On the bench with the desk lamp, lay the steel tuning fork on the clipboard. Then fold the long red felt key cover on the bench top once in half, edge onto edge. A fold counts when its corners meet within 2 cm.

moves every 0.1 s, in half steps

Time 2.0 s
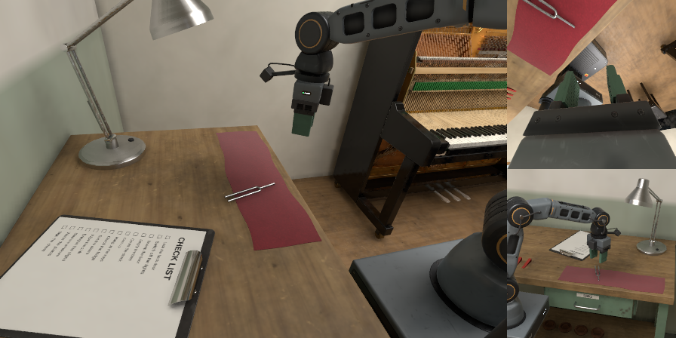C534 R532569390500600500527500596046e598501338

R453540478500464500500
R454540476500464500500
R454542476500464500500
R457544478499464502500
R457546478501466503500
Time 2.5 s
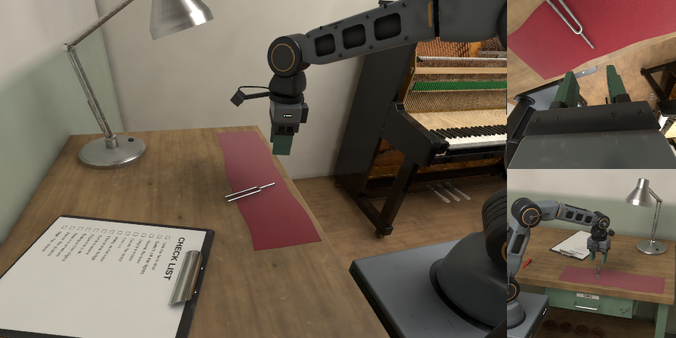C534 R520579384500600500493500600046e589504341

R459546479502466501500
R460548478500464500500
R462550479500464500500
R462548479499466502500
R465544481499468502500
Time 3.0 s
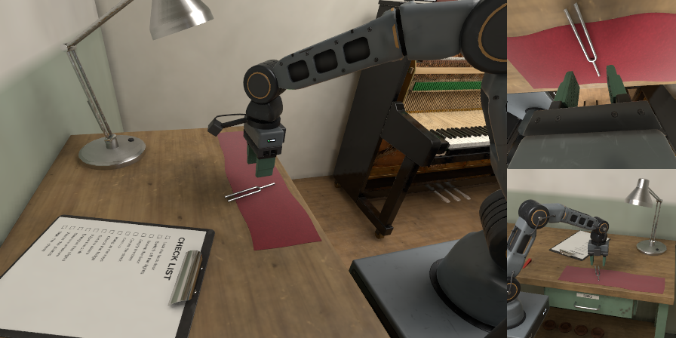C534 R509590378500600500462500592046e580508342

R472542484500472500500
R477534487500478500500
R485526489500484500500
R491518495
R497512498
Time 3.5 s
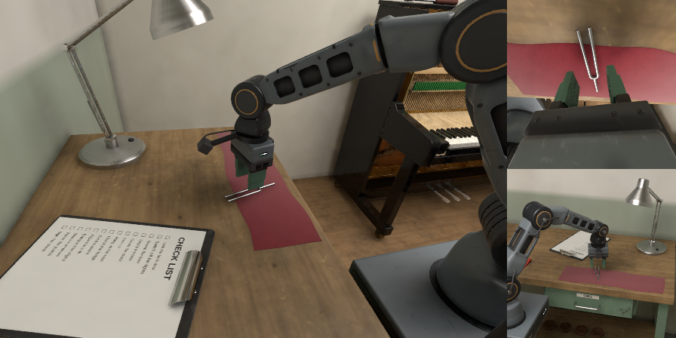C534 R504596375500600500448500586046e575512343

R498506499500498500500
hold
hold
R500510500
R500514500
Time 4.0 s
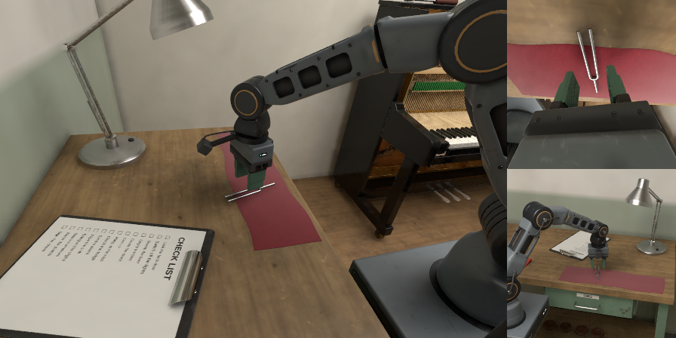C534 R504596375500600500448500585046e574512343

R500516500
R500516500
R502518501
R502518501
R500518500
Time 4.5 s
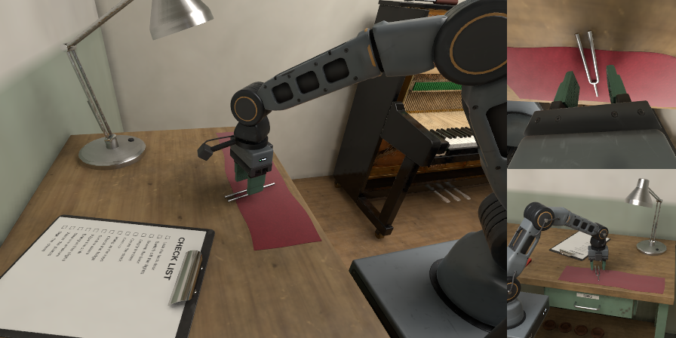C534 R504599375500600500448500585046e573513343

R500518500
R500518500
R500516500
R500516500
R500516500
